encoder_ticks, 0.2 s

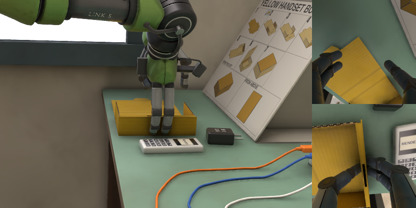R joints -20 1 85 39 -73 103, 439 -17 21, 0 0 -100, -2 -100 0, 4, tips 0 -10 144, 12 11 146, -12 11 146. L joints 6 -9 99 37 -56 119, 493 204 61, 17 -3 -98, 74 -65 15, 79, tips 0 48 146, 12 -49 147, -12 -49 147. Torso joints 743. Base. Camera 281 -893 293, 16 95 -25, 99 -16 4
1817,2055,3011,2493,1222,3225,4,0,-10,144,12,11,146,-12,11,146,2118,1947,3173,2474,1413,3403,79,0,48,146,12,-49,147,-12,-49,147,743,0,0,2048

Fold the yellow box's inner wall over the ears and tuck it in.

1828,2054,3004,2493,1220,3213,0,0,-5,142,12,7,144,-12,7,144,2118,1961,3145,2489,1415,3262,64,0,44,146,12,-38,147,-12,-38,147,743,0,0,2048
